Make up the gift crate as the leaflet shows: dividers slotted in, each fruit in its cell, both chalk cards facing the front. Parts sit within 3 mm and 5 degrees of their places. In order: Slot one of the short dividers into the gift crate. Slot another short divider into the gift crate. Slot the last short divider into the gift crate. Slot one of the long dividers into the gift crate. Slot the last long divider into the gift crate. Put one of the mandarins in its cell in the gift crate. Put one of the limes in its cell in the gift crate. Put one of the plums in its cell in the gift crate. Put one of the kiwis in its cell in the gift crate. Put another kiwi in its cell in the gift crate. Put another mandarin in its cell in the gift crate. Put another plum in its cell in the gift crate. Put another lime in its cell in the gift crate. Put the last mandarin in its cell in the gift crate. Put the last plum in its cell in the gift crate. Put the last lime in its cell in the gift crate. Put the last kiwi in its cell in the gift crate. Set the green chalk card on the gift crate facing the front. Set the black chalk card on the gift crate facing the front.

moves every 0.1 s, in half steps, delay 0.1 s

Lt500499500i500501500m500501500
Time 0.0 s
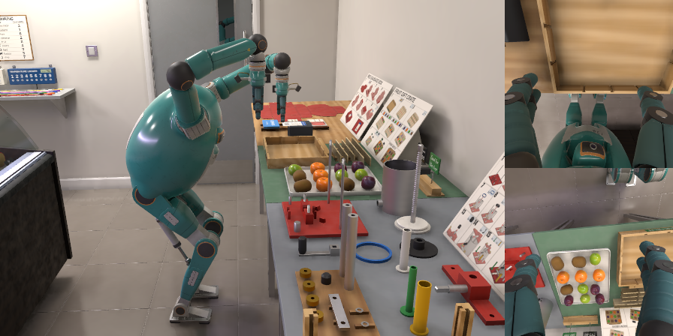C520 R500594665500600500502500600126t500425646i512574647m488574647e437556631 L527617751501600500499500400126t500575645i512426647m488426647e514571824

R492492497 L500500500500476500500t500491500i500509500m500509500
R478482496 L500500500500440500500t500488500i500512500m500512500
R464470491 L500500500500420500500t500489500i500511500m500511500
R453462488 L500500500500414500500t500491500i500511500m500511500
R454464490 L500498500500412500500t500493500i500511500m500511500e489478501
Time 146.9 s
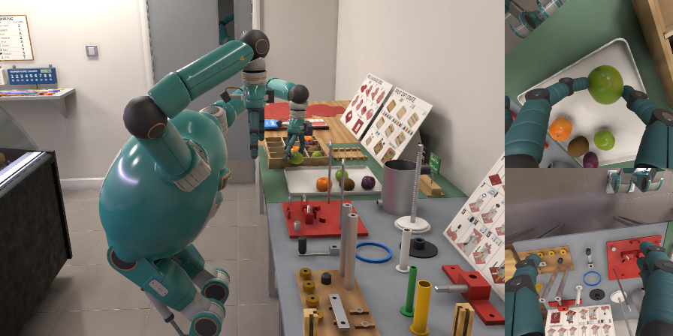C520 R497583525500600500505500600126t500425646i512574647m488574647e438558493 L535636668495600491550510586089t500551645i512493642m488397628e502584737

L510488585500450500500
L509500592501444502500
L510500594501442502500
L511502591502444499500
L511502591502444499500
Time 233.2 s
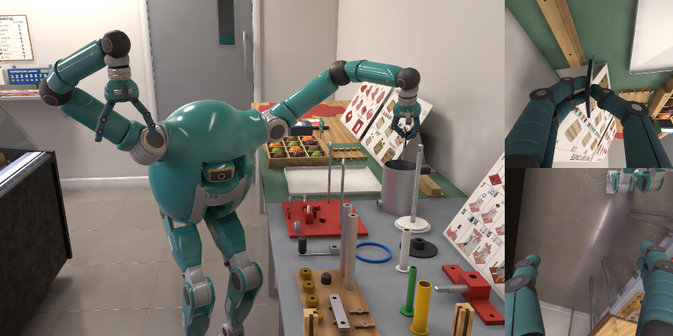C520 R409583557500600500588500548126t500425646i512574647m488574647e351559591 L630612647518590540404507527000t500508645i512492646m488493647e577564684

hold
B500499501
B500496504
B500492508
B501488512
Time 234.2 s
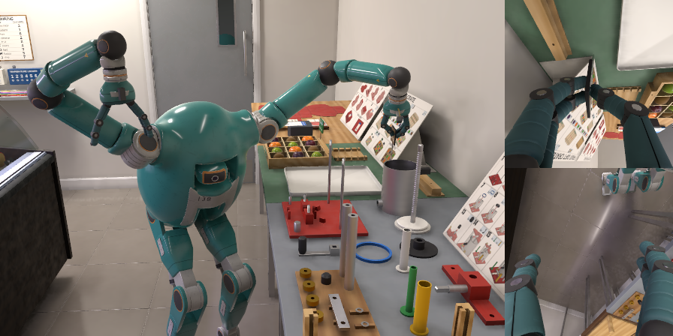C520 R408583547500600500583500555126t500425646i512574647m488574647e348559578 L621612655514590542402506519000t500508645i512492646m488493647e567564688

B504469532
B504467534
B504465536
B504464537
B504463538
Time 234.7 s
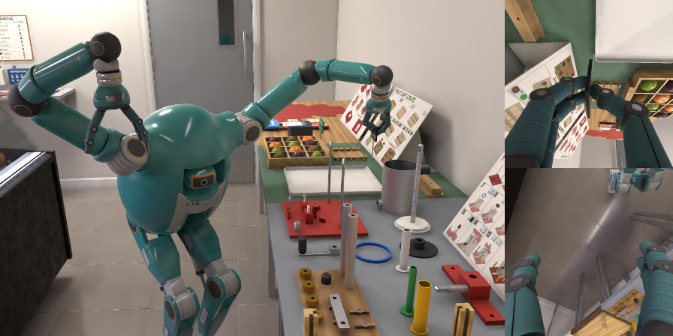C520 R409583532500600500575500566126t500425646i512574647m488574647e345559555 L607612666508590543400506506000t500508645i512492646m488493647e549564692

B504463538
B504463538
B504463538
B504463538
B504464536
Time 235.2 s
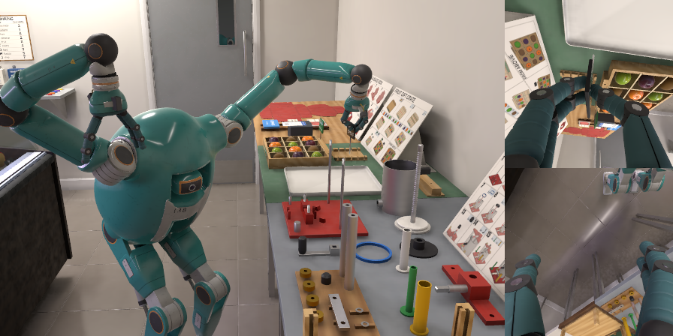C520 R412583515500600500565500576126t500425646i512574647m488574647e346559528 L588612676502590544401506491000t500508645i512492646m488493647e527564693

B504466535
B503469532
B503471530
B503473528
B502476525
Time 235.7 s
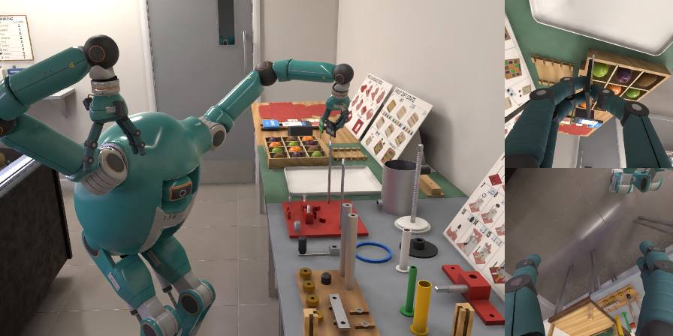C520 R417583500500600500555500584126t500425646i512574647m488574647e349559505 L571612683496590544402506479000t500508645i512492646m488493647e508564692

B502479521
B502482517
Lt500471480m500527484 B501486514
B501490510
B500494506
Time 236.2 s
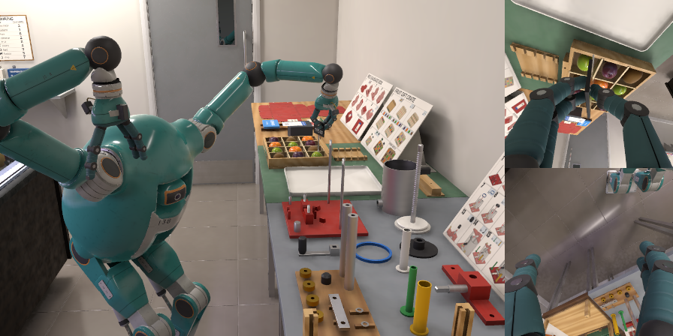C520 R420583492500600500549500587126t500425646i512574647m488574647e353559491 L561612685493590544404506472000t500508645i512492646m488493647e497564690

hold
hold
hold
hold
hold
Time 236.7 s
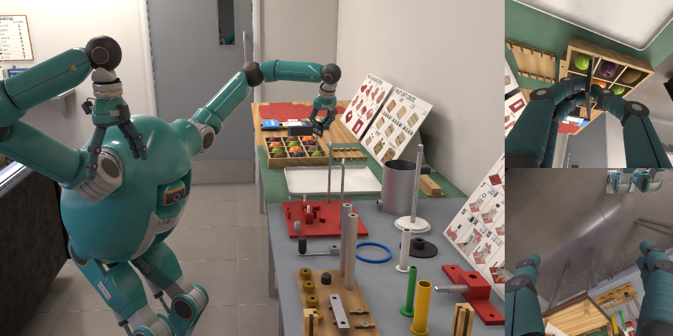C520 R420583492500600500548500588126t500425646i512574647m488574647e353559489 L560612686493590543404506472000t500508645i512492646m488493647e495564690

L509500518500506500500
L522500538500514500500
L535502559500522500500
L541502571501526497500
L541502576501528497500
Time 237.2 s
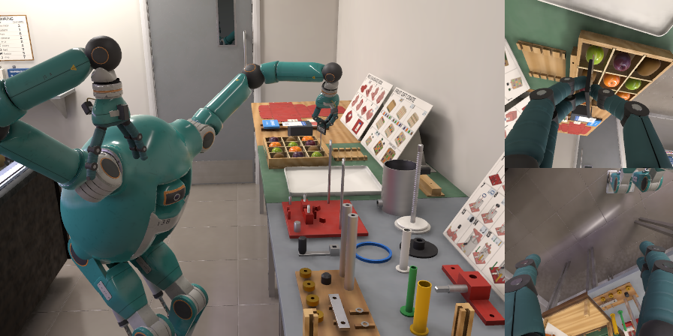C520 R420583492500600500548500588126t500425646i512574647m488574647e353559489 L566612696498590544402506484000t500508645i512492646m488493647e496566692

L541502571501528497500
L532510553502520499500
L518516531502512499500
L509510513502506499500
hold
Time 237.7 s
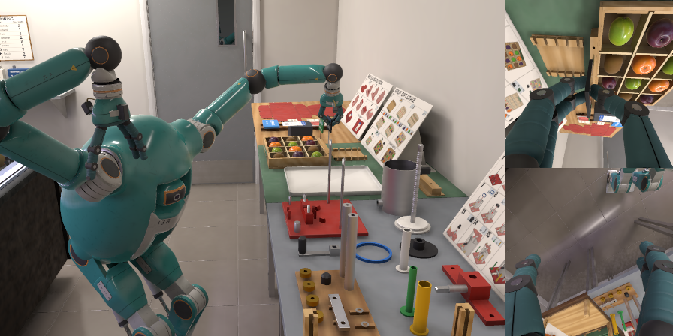C520 R420583492500600500548500588126t500425646i512574647m488574647e353559489 L574615710507590544400507502000t500508645i512492646m488493647e496571696

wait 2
Lt500471481i500526485
hold
L499502498
L498506496499502498500
L499510494
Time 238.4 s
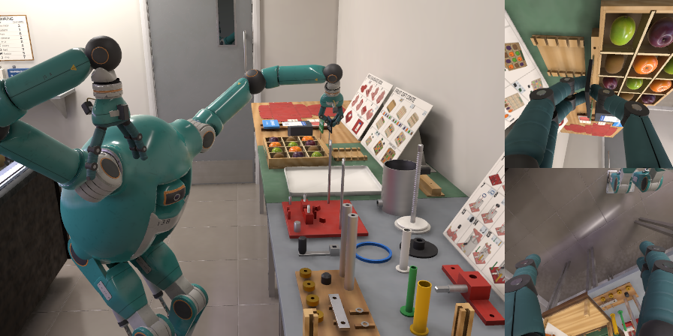C520 R420583492500600500548500588126t500425646i512574647m488574647e353559489 L574615709508590544400508503000t500508645i512492646m488493647e496572697

L498510492
L497508495
L499506498
L500506500
hold
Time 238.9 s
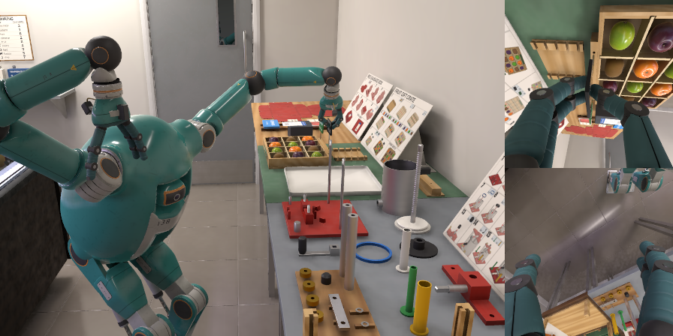C520 R420583492500600500548500588126t500425646i512574647m488574647e353559489 L574617709509590544400508503000t500508645i512492646m488493647e496573698

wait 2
L499502498
L499506498
L500510500
L500510500
L502514499
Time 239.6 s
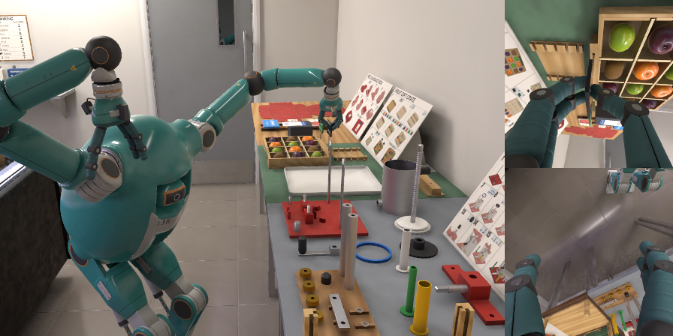C520 R420583492500600500548500588126t500425646i512574647m488574647e353559489 L574619708509590544400508503000t500508645i512492646m488493647e496574698

L503516501501500502500
L503520501500500504500
L503524501500500504500
L503524501
L503520501499500503500
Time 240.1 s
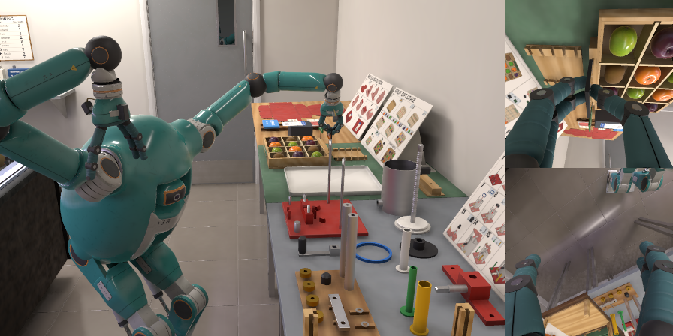C520 R420583492500600500548500588126t500425646i512574647m488574647e353559489 L574624708506590544400506503000t500508645i512492646m488493647e497575698

L502514499
L502510499
hold
hold
hold
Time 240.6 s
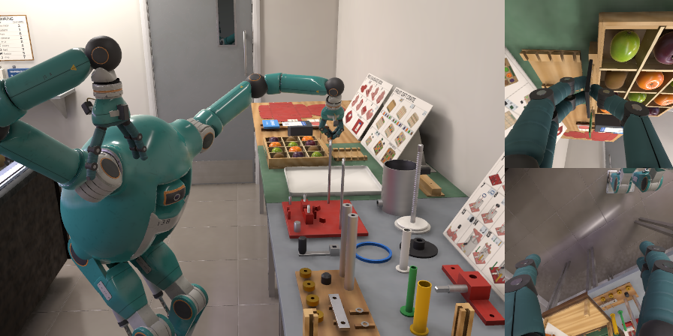C520 R420583492500600500548500588126t500425646i512574647m488574647e353559489 L575628708505590544400505503000t500508645i512492646m488493647e498576697

L500502500501500502500t500484492i500514493m500515493
Lt500499500i500501500m500501500
Lt500501500i500499500m500499500
L501498502t500502500i500497500m500497500
L501490502t500503499i500496499m500497499
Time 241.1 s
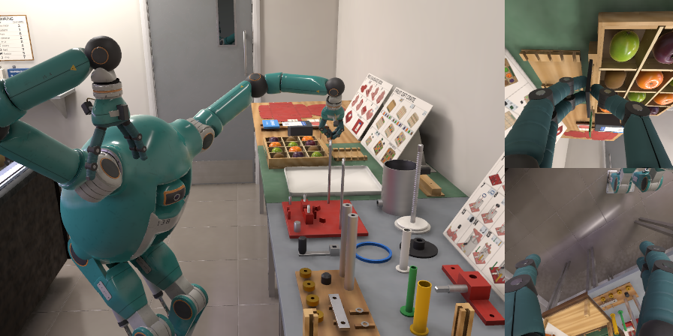C520 R420583492500600500548500588126t500425646i512574647m488574647e353559489 L575628708505590544400504503002t500510645i512491647m488491647e499575696

L500476500t500508500i500492500m500491500
L500458500t500517500i500484500m500483500
L496444497t500523501i500478501m500477500
L486436487496500500500t500527500i500473500m500473499
L473436473489500501500t500528500i500471500m500472500
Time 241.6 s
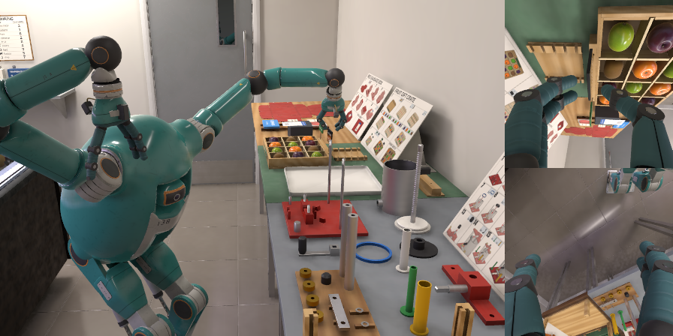C520 R420583492500600500548500588126t500425646i512574647m488574647e353559489 L574617708505590544400504503039t500529646i512473647m488473647e498572694

L461454464488500502500t500526500i500473500m500473500e475490517
L453478457486500503500m500481500e468486521
L449488454484500504500e460474514
L440484445481500503500e451468514
L429482436477500503500e444472518
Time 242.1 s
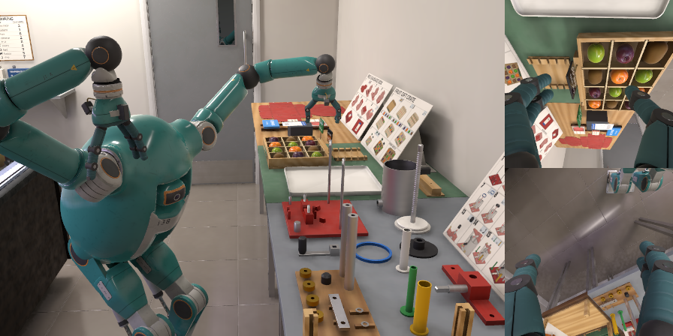C520 R420583492500600500548500588126t500425646i512574647m488574647e353559489 L560608695504596529400503503098t500558646i512443647m488443647e488565699

L422480432475500504500e445480519
L422482432475500504500e447486519
L424482431475500504500
L429482436475500504500
L444484448479500504500
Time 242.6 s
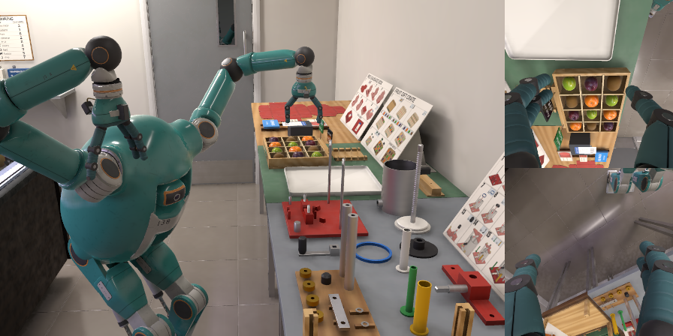C520 R420583492500600500548500588126t500425646i512574647m488574647e353559489 L539603676501600507400501503099t500559646i512443647m488442647e472561704

L460490462486500503500e481504512
L480496479492500502500e494510510
L494498492
hold
hold
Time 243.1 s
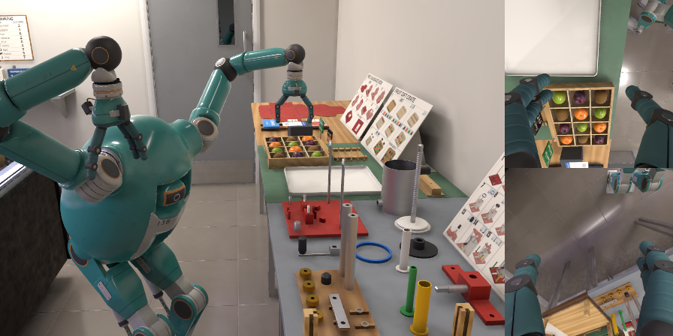C520 R420583492500600500548500588126t500425646i512574647m488574647e353559489 L533602671500600500400500503099t500559646i512443647m488442647e470561706

hold
hold
L503500501
hold
hold
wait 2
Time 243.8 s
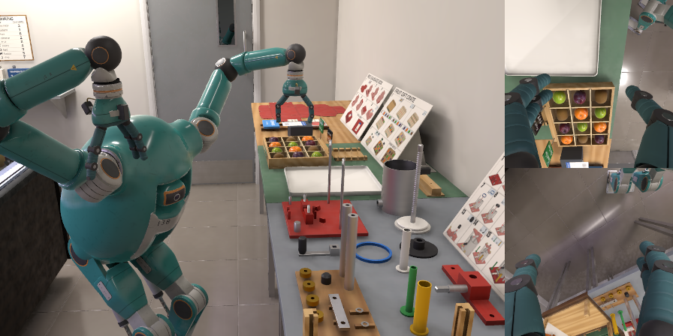C520 R420583492500600500548500588126t500425646i512574647m488574647e353559489 L533602671500600500400500503099t500559646i512443647m488442647e470561706

hold
hold
hold
hold
hold
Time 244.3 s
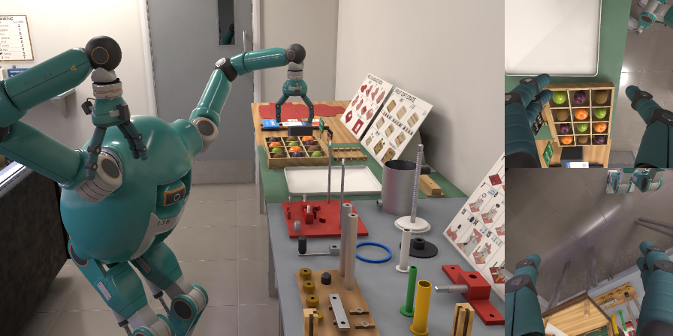C520 R420583492500600500548500588126t500425646i512574647m488574647e353559489 L533602671500600500400500503099t500559646i512443647m488442647e470561706

hold
hold
hold
hold
hold
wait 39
done
